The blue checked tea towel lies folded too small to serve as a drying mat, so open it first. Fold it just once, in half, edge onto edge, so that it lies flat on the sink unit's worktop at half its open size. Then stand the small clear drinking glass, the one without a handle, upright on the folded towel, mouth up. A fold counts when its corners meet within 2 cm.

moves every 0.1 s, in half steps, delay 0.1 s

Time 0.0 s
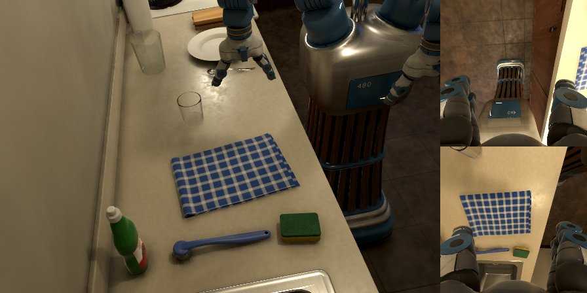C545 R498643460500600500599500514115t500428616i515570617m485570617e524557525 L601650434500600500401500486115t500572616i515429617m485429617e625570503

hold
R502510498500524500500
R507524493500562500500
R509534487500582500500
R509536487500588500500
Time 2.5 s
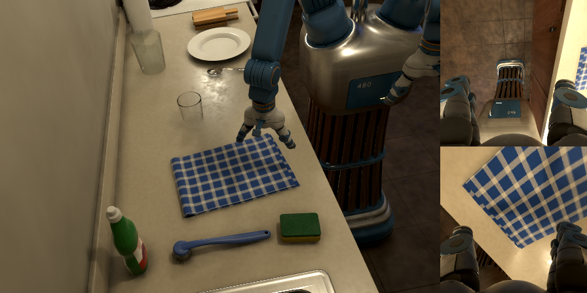C545 R510688444500600500411500546115t500428616i515570617m485570617e535574487 L601650433500600500401500486115t500572616i515429617m485429617e625570503

R509536489500588500500
R509534489500588500500
R507524491500564502500
R502510496498528502500
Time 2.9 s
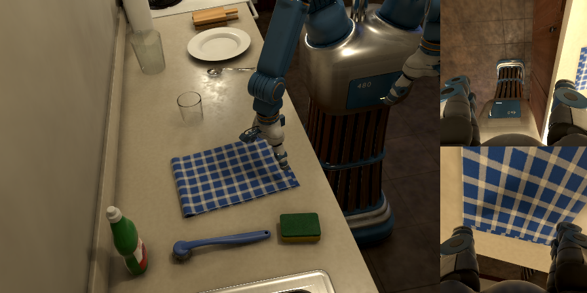C545 R512696441500600501459500591115t500428616i515570617m485570617e542581479 L601650433500600500401500486115t500572616i515429617m485429617e625570503

hold
hold
R500502502
R499518508502500500500
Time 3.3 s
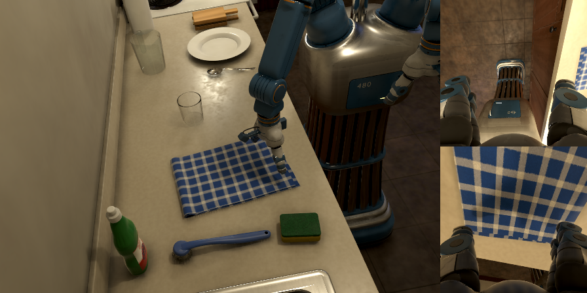C545 R512697441500600500465500594115t500428616i515570617m485570617e543582478 L601650434500600500401500486115t500572616i515429617m485429617e625570503

R499534516502502500500
R499536516502504500500
R497532514
R499528510
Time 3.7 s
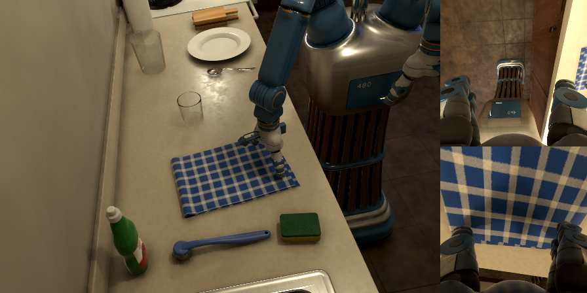C545 R512703443500600501466499594115t500428616i515570617m485570617e542585476 L601650433500600500401500486115t500572616i515429617m485429617e625570502

R499522506
R500512502
hold
hold
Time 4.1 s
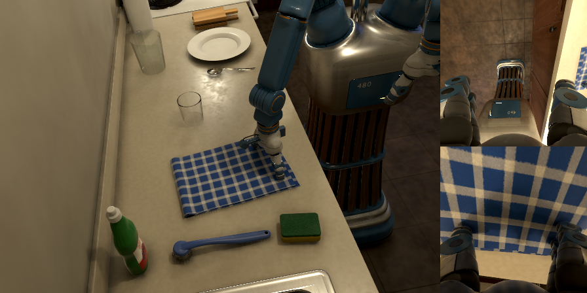C545 R512707444500600501466499594115t500428615i515570617m485570617e540588475 L601650434500600500401500486115t500572616i515429617m485429617e625570503

hold
R506504525500488500500
R512504547500478500500
R512504561502472500500
R512504567502468500500t500501501
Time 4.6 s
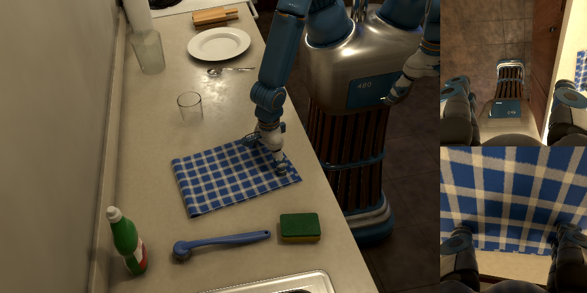C545 R513707449500600500459500591115t500427615i515570617m485570617e539585477 L601650433500600500401500486115t500572616i515429617m485429617e625570502

R510504569500466500500
R505502573500464500500t500502501
R501502574502462500500
R497504574502464498500
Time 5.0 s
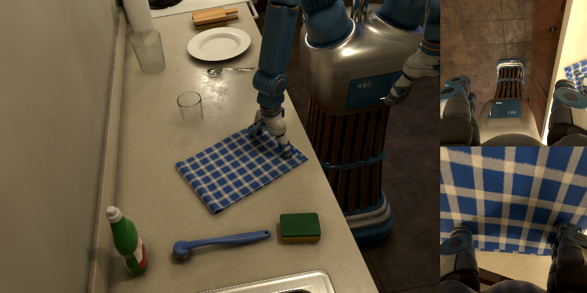C545 R515707463499600500437499578115t500427615i515570617m485570617e533580483 L601650433500600500401500486115t500572616i515429617m485429617e625570502

R491504573500464498500t500503502
R485504571500464500500
R481504571502464500500m499501500
R479502572502464500500
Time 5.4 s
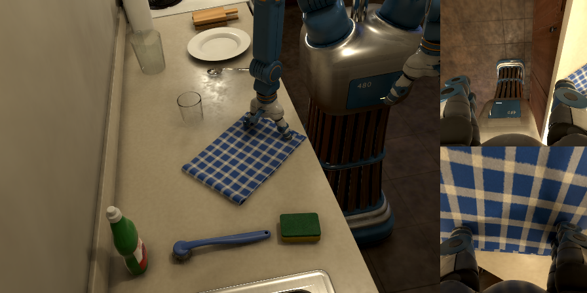C545 R513707479499600500419499558115t500427615i515570617m485570617e524577491 L601650433500600500401500486115t500572616i515429617m485429617e625570502

R477504572500464500500i499501500
R473504574500464500500
R471502576502462500500t500503502m500499500
R471504578502462500500
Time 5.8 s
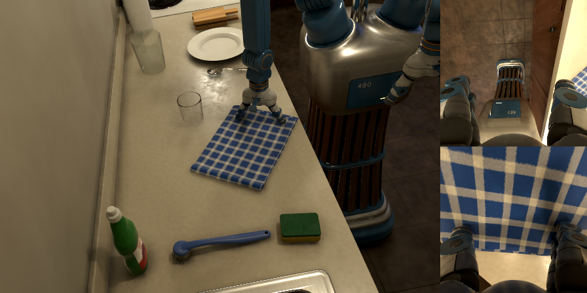C545 R508707494499600500406499534115t500428615i515571617m485572617e515575500 L601650433500600500401500486115t500572616i515429617m485429617e625570502

R470504580500466500500
R472504584500468500500
R472504586500468500500i500499500m499499500
R472502586500470500500
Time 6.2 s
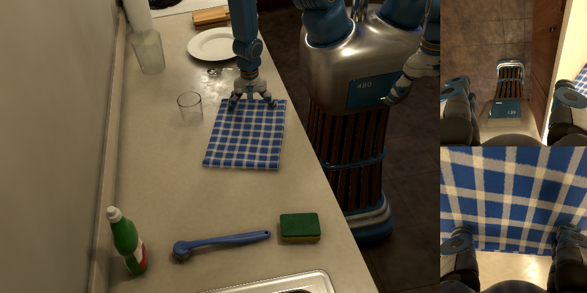C545 R502707511499600500400499508115t500428616i515571617m485571617e506575511 L601650433500600500401500486115t500572616i515429617m485429617e625570502

R476504586502474500500i500499499
R478504584502478500500e476506546
R478502580500480502500
R479504576500484502500
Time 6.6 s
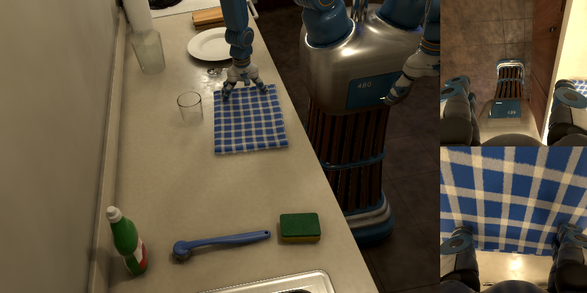C545 R497707529500600500401499488115t500428616i515570617m485571617e500575524 L601650433500600500401500486115t500572616i515429617m485429617e625570502

R482504569500486500500
R484502559500490500500i500500501m499499501
R490502537502494502500
R495502516
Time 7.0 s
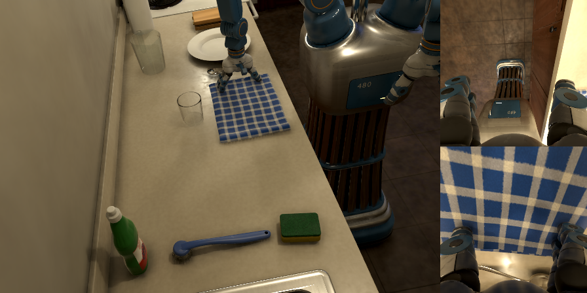C545 R494707543500600499402500478115t500428616i515571616m485571617e497576536 L601650434500600500401500486115t500572616i515429617m485429617e625570502

hold
hold
R496486504t500503501i500496501m500496501
R498468504500506500500t500509500i500491500m500491500
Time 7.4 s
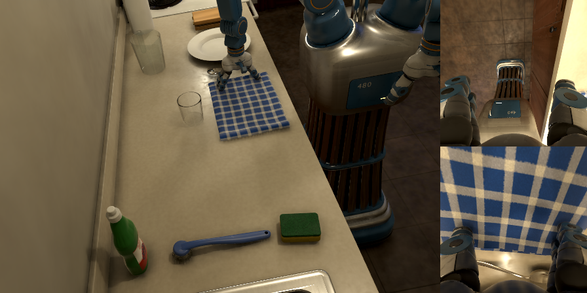C545 R493707545499600500403499477115t500428616i515571617m485571617e497576536 L601650433500600500401500486115t500572616i515429617m485429617e625570502

R499466506500532500500t500511500i500488500m500488500
R499470508500560500500t500510499i500490499m500490499
R497478506500578500500t500509499i500490499m500490499
R497486508500586500500t500510499i500489499m500490499
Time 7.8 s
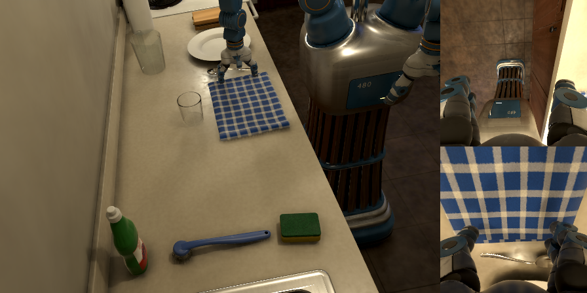C545 R493700546499600500400499501097t500439617i515559618m485559618e502569545 L601650434500600500401500486115t500572616i515429617m485429617e625570502

R499490508498586498500t500511500i500488500m500489500
R501492508498586498500t500511500i500487500m500488500
R499496510498586500500t500511500i500489500m500489500
R499502508496584500500t500506500i500495500m500495500
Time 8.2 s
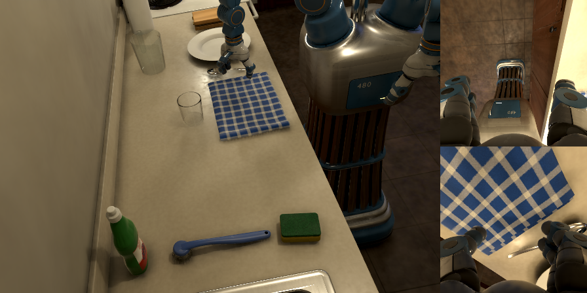C545 R493697548500600500423500563074t500451616i515547617m485547617e505567550 L601650433500600500401500486115t500572616i515429617m485429617e625570502

R499504508496584498500t500501500 L500500500
R499504506496580498500t500501500m500499500
R500506504498552498500t500507499i500495500m500494500
R502508504500522500500t500502500i500498500m500498500
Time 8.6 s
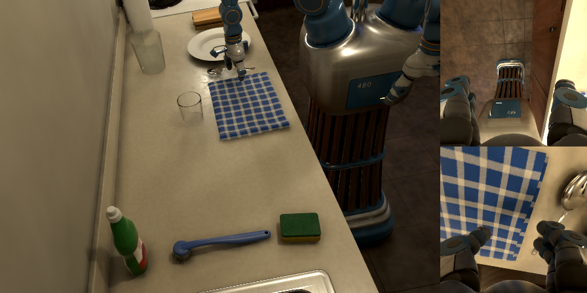C545 R492698549501600497477503597063t500456616i515542617m485542617e505567553 L601650434500600500401500486115t500572616i515429617m485429617e625570502

R500506502t500504500i500496500m500496500
R500502502500500500500t500499500i501500500m501500500
Ri500501500m501500500
Rt500499500i500501500m500501500
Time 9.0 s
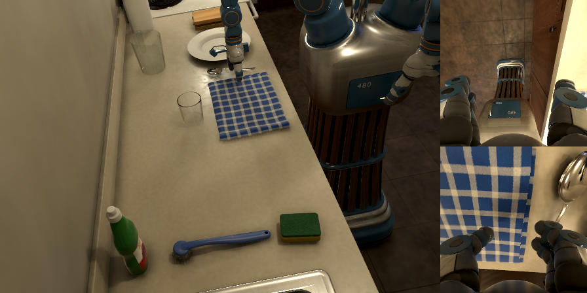C545 R492699550500600497487503599056t500460616i515539617m485539617e504568553 L601650433500600500401500486115t500572616i515429617m485429617e625570503

R500502500
R502518498500498500500
R504534498500496500500
R504536500
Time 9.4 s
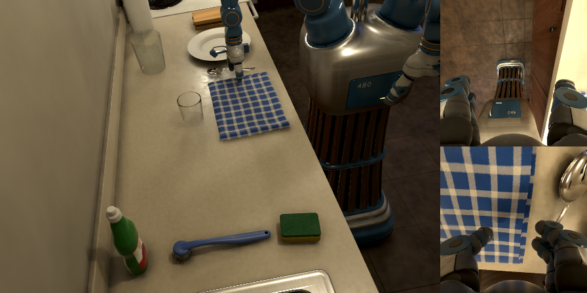C545 R493701550500600497486503599058t500459616i515539617m485540617e502570553 L602650434500600500401500486115t500572616i515429617m485429617e625570503

R502526500500498500500
R500514500
hold
hold
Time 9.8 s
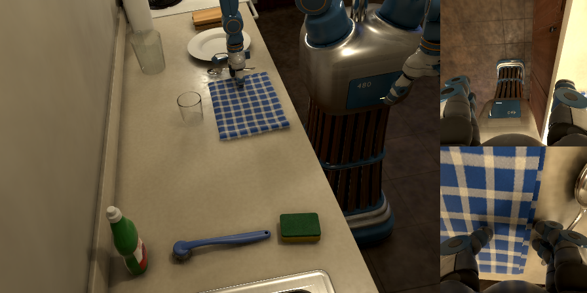C545 R493707550501600497484503599058t500459616i515539617m485540617e497575553 L601650434500600500401500486115t500572616i515429617m485429617e625570503

hold
R500494500
R500488498
R503492492508500501500
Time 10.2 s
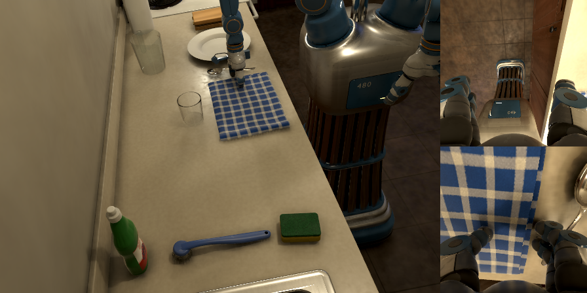C545 R493706550501600497484503599058t500459616i515539617m485540617e497575553 L601650434500600500401500486115t500572616i515429617m485429617e625570502

R503498484514500501500
R499502486510500503500
R498506496
R502504502
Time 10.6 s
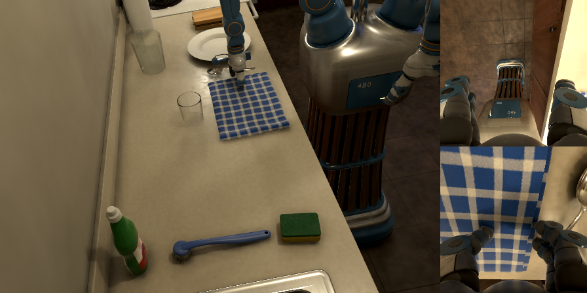C545 R493705547499600503484497599058t500459616i515540617m485540617e498574543 L601650433500600500401500486115t500572616i515429617m485429617e625570503

hold
hold
hold
hold
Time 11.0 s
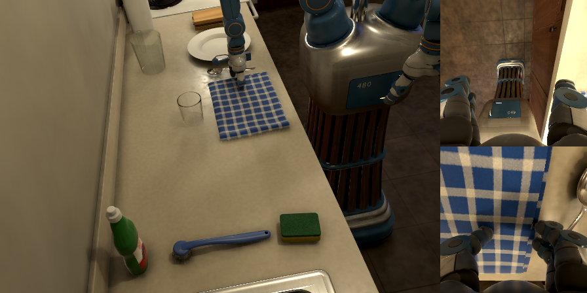C545 R493706547499600503484497599058t500459616i515540617m485540617e497574542 L601650434500600500401500486115t500572616i515429617m485429617e625570503

Ri500492500m500492500
hold
Ri500492500m500492500
Ri500495500m500495500
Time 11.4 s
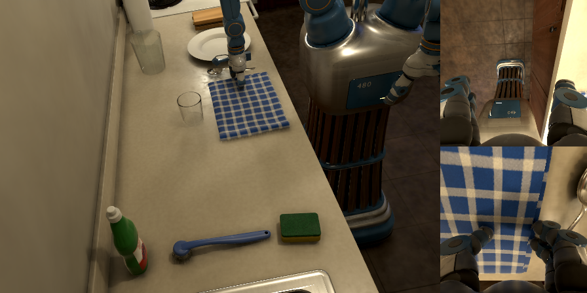C545 R494706547499600503484497599054t500459616i515535617m485535617e497574542 L601650434500600500401500486115t500572616i515429617m485429617e625570502

hold
hold
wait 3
Ri500494501m500494501
hold
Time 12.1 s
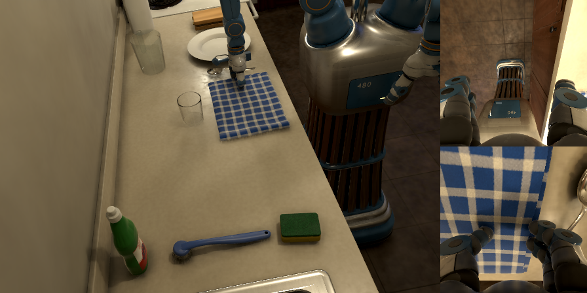C545 R494706547499600503484497599049t500459616i515530617m485531617e497574543 L601650434500600500401500486115t500572616i515429617m485429617e625570502

Ri500494501m500494501
Ri500493500m500493500
Ri500492499m500492499
hold
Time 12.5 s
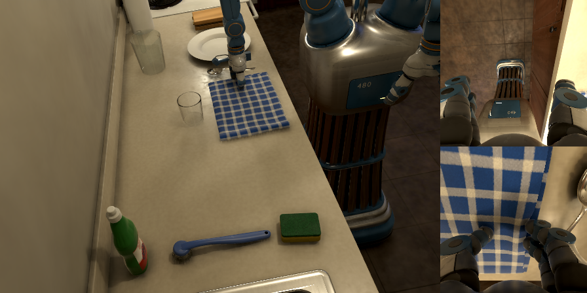C545 R494706547499600503484497599043t500459616i515525619m485525619e497574543 L601650434500600500401500486115t500572616i515429617m485429617e625570502

hold
hold
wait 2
R500500500
R501498490
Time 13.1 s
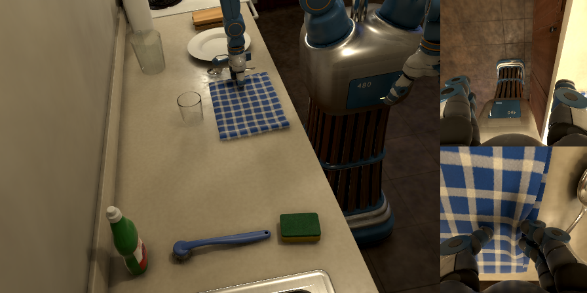C545 R494706547499600503484497599037t500459616i515518618m485519618e497574542 L601650434500600500401500486115t500572616i515429617m485429617e625570502

R504494480
R503494484
hold
hold
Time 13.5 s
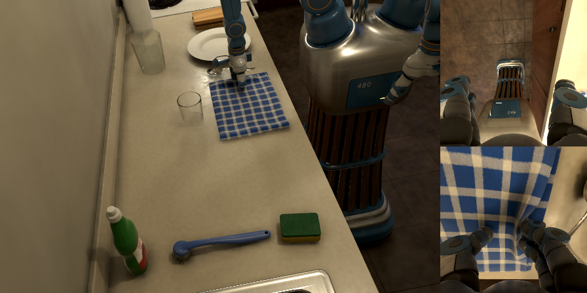C545 R494705544499600503484497599037t500459616i515518618m485518618e498573540 L601650433500600500401500486115t500572616i515429617m485429617e625570503

hold
Rt500503500i500497500m500497500
Rt500505500i500495500m500494500
Rt500505500i500494500
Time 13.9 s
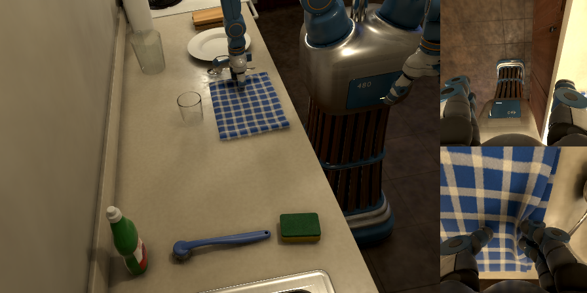C545 R494705544499600503484497599036t500459616i515518618m485518618e498573540 L601650434500600500401500486115t500572616i515429617m485429617e625570503

Rt500505500i500493502m500493502
Rt500505500i500493502m500493502
Rt500505500i500493500m500493500
Rt500505500i500493498m500493498
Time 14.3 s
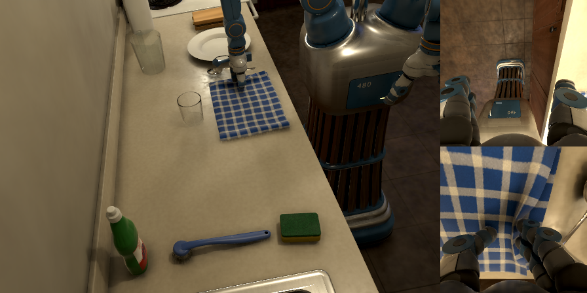C545 R494705544499600503484497599025t500465616i515513621m485513621e498573540 L601650434500600500401500486115t500572616i515429617m485429617e625570503

Rt500505500
Rt500505500
Rt500505500
Rt500505500
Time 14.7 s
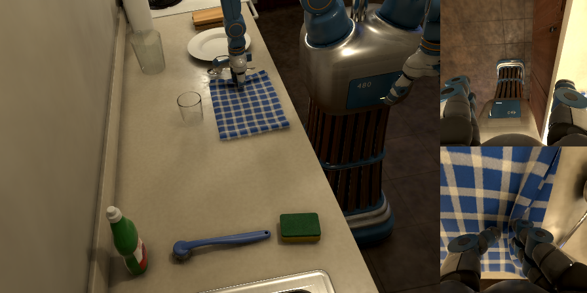C545 R494705544499600503484497599013t500471616i515507619m485507619e498573540 L601650434500600500401500486115t500572616i515429617m485429617e625570503

Rt500505500
Rt500505500i500502501m500503502
Rt500505500i500503502
Rt500505500
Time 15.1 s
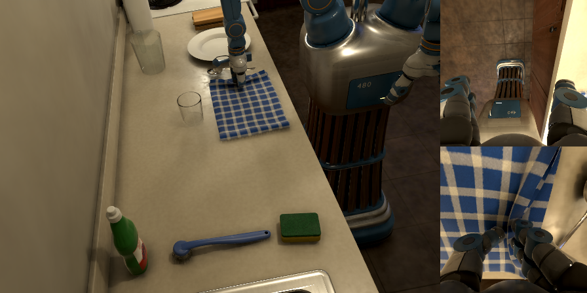C545 R494705544499600503484497599008t500476616i515507619m485507619e498573540 L601650434500600500401500486115t500572616i515429617m485429617e625570503

Rt500506500
Rt500506500
Rt500506500
Rt500506500
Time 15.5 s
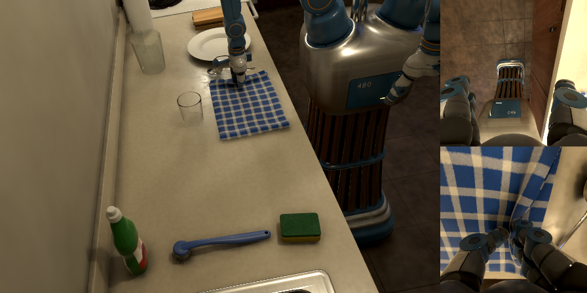C545 R494705544499600503484497599002t500482616i515508619m485507619e498573540 L601650434500600500401500486115t500572616i515429617m485429617e625570503

Rt500506500
Rt500506500
Rt500507500
Rt500507499
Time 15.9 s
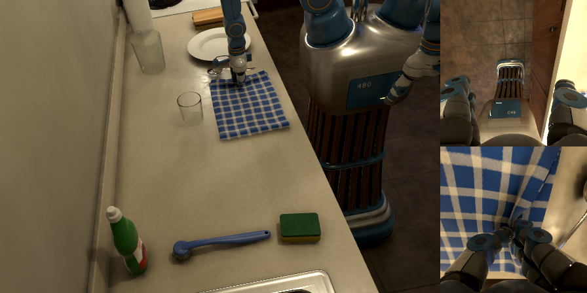C545 R494705544499600503484497599000t500488617i515508620m485508620e498573540 L601650434500600500401500486115t500572616i515429617m485429617e625570503

Rt500506497i500498499m500499499
Rt500509493i500492496m500492496
Rt500514489i500487493m500487493
Rt500515488i500486492m500486492
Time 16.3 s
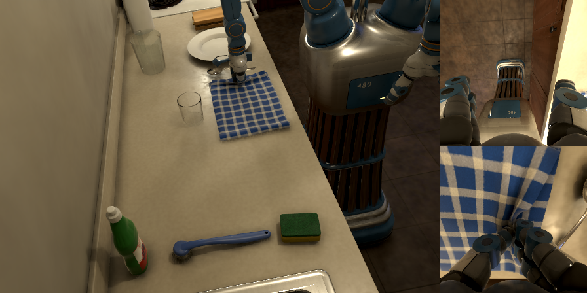C545 R494705544499600503484497599000t500492617i515508620m485508619e498573540 L601650434500600500401500486115t500572616i515429617m485429617e625570503

hold
R500502500t500515489
hold
hold
R501486494
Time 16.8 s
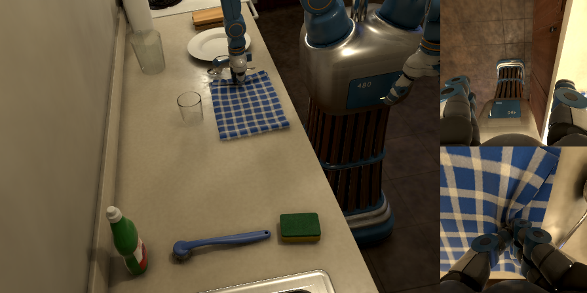C545 R494705544499600503484497599000t500492616i516506618m485507619e498573540 L601650434500600500401500486115t500572616i515429617m485429617e625570503

R501470486
R504460482500500498500t500517489i499488493
R504458480501500494500
R504456478501500492500m500487492
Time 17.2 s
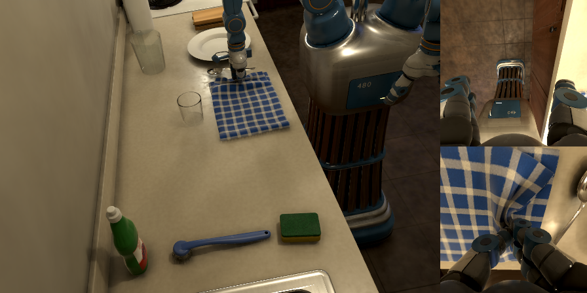C545 R495698541500600503484497599000t500492617i517505618m485506619e504568538 L601650433500600500401500486115t500572616i515429617m485429617e625570503

R502458478501500492500t500517488m500486492
R501474486
hold
R500500500t500517488i498488492
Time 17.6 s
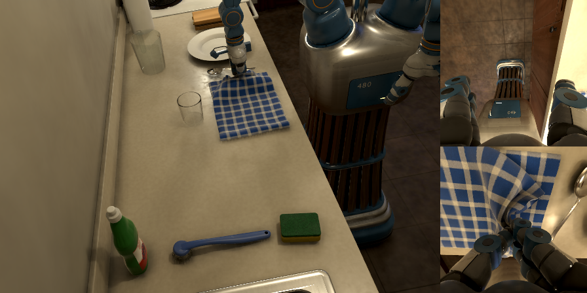C545 R495691537505600504484497599000t500493617i517505618m485506619e512562536 L602650433500600500401500486115t500572616i515429617m485429617e625570503

hold
hold
Rt500518488
Rt500513490
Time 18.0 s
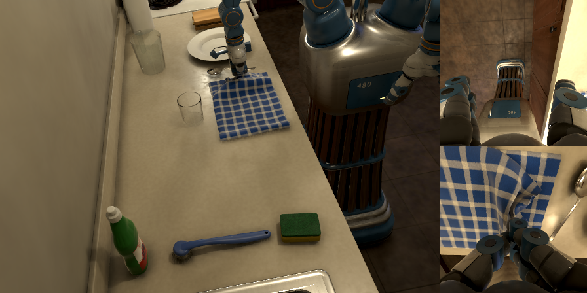C545 R495691537505600504484497599000t500499614i518498614m482500615e512562536 L601650434500600500401500486115t500572616i515429617m485429617e625570503

Rt500511491m503493495
Ri497494496
Rt500492503i497508505m503507504
hold
Rt500493502
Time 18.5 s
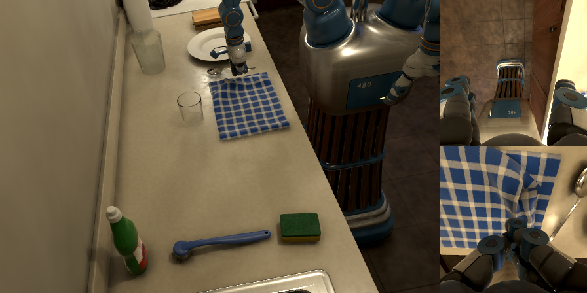C545 R495691537505600504484497599000t500499614i518498615m482499615e512562536 L601650434500600500401500486115t500572616i515429617m485429617e625570503

hold
hold
Rt500498501
hold
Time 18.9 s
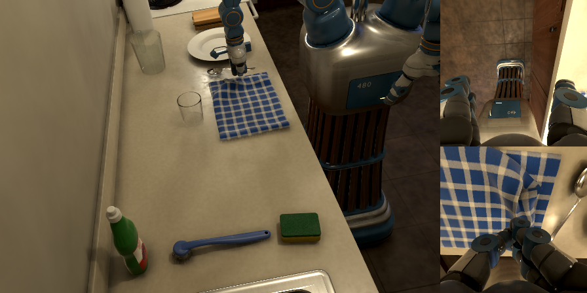C545 R495691537505600504484497599000t500493615i517504617m483505618e512562536 L601650434500600500401500486115t500572616i515429617m485429617e625570503

Ri498502501
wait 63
R499504508t500498501i499503502m501502501
R499506514502500502500t500486503i499515505m501514504
R497508516500500504500t500471503i499531503m501530502
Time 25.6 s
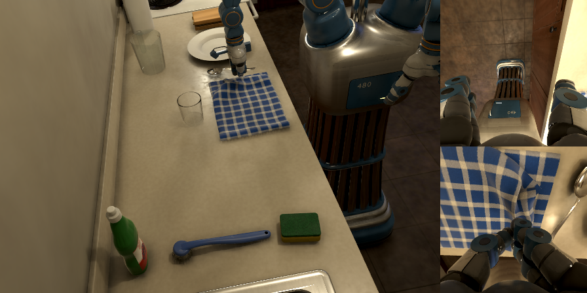C545 R495692538504600504484497599000t500491616i517506619m484507619e511562536 L601650433500600500401500486115t500572616i515429617m485429617e625570503

R497508514500500504500t500468500i499534499m501533499
R499508516t500473498
R499508516500500502500t500485497
R499508516500500504500t500492498i500511498m500512497
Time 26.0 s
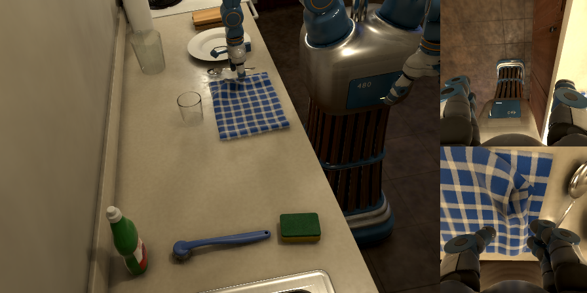C545 R494694542502600504484496599052t500460617i515535619m485535620e509564537 L601650433500600500401500486115t500572616i515429617m485429617e625570502

R499508516i500507498
R499508514500500502500i500504499
R497506514
R499504510500500502500
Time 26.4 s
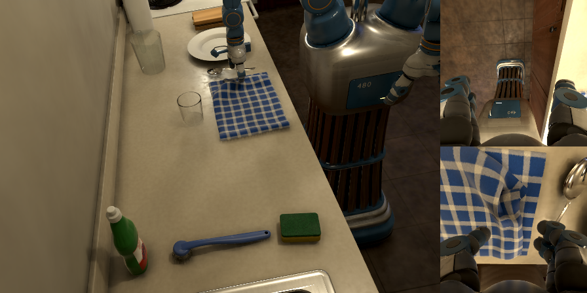C545 R494696545500600504484496599065t500455616i515543618m485543618e507565540 L601650434500600500401500486115t500572616i515429617m485429617e625570502

hold
hold
hold
R500514496
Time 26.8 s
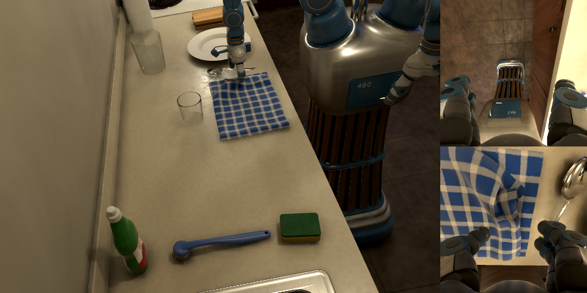C545 R494696546499600504484496599066t500455616i515543618m485544618e507565541 L601650434500600500401500486115t500572616i515429617m485429617e625570502

R501530492498500500500
R501534492
R501530494
R500526496
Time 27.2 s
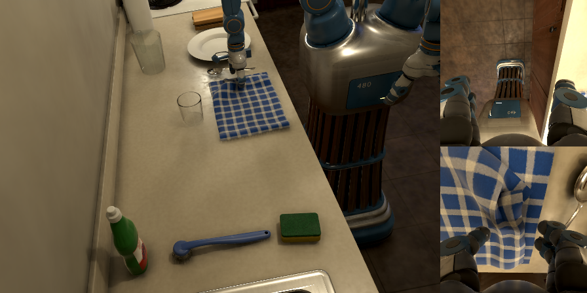C545 R494702544500600503484497599066t500455616i515543618m485544618e502570541 L601650434500600500401500486115t500572616i515429617m485429617e625570503

R500522498
R500512500
hold
hold
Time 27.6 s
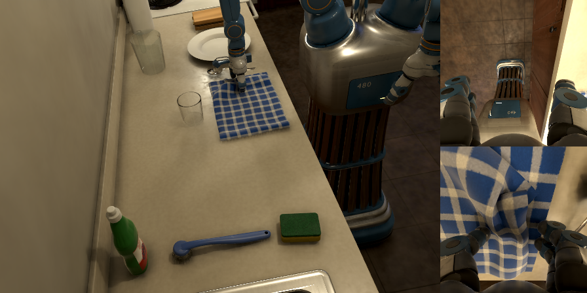C545 R494706544500600503484497599066t500455616i515543618m485544618e497574540 L601650434500600500401500486115t500572616i515429617m485429617e625570503

hold
R500500496t500505500i500495500m500495500
R501500492
R501500492t500505500i500495500m500495500
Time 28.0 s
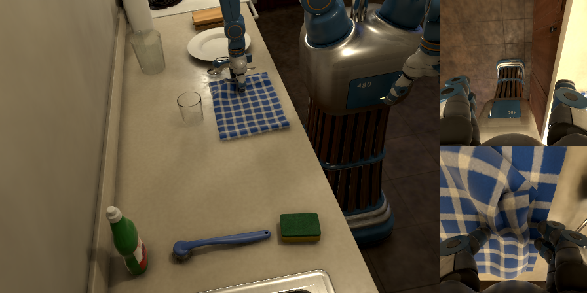C545 R494706543499600503484497599062t500457616i515541618m485542618e497574540 L601650434500600500401500486115t500572616i515429617m485429617e625570502

R501500494t500505500i500495500m500495500
R500500496t500505500i500495500m500495500
R502500496t500505500i500495500m500495500
R502500496t500505500i500494500m500495500
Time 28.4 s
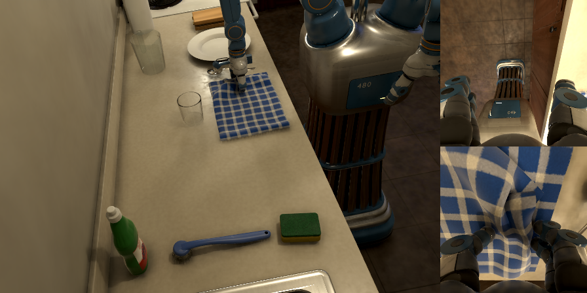C545 R494706542499600503484497599051t500463616i515536618m485537618e498574539 L601650434500600500401500486115t500572616i515429617m485429617e625570503

R500500496t500505500i500494500m500494500
R500500496t500505500i500494500m500494500
R501500494t500505500i500494500m500494500
R501500494t500505500i500494500m500494500
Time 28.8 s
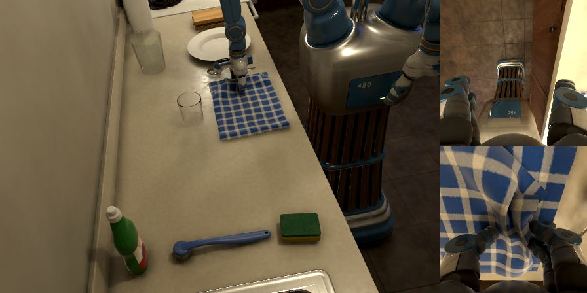C545 R495706541499600503484497599040t500468616i515530618m485531618e498574538 L601650434500600500401500486115t500572616i515429617m485429617e625570503

R500500496t500505500i500494500m500494500
R500500496t500505500i500494500m500494500
R500500496t500505500i500494500m500494500
R500500496t500506500i500494500m500494500
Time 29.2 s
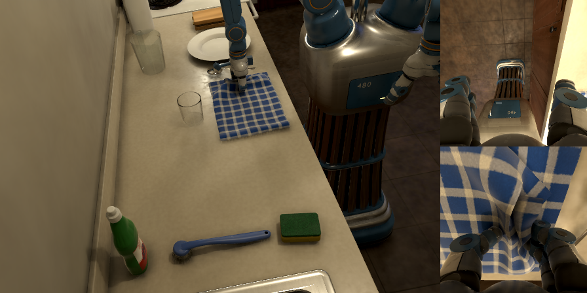C545 R495706539499600503484497599029t500473616i515524618m485525618e498574536 L601650434500600500401500486115t500572616i515429617m485429617e625570503

R500500496t500506500i500494500m500494500
R501500494t500506499i500493499m500493499
R501500494t500506499i500493499m500493499
R500500496t500506500i500493502m500494500
